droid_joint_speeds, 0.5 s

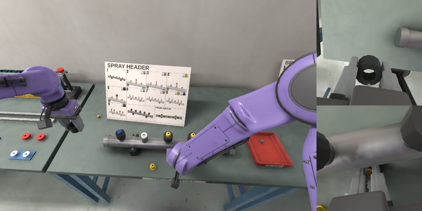R joints 134 -5 35 126 -105 -42 146, 419 -52 24, 47 1 -88, 1 -100 0, 11. L joints 170 50 6 118 -34 -79 50, 424 344 182, 0 0 -100, 0 -100 0, 37. Torso joints 730. Base. Head 5 46. Camera 131 7 627, 69 5 -72, 8 -100 0

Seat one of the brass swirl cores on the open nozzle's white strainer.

[0.39, 0.07, 0.24, 0.17, 0.54, 0.01, -0.32, 1.00, 0.00, 0.00, 0.00, 0.00, 0.00, 0.00, 0.00, 0.71, 0.000, 0.000, 0.000, 0.000, 0.00, 0.00]
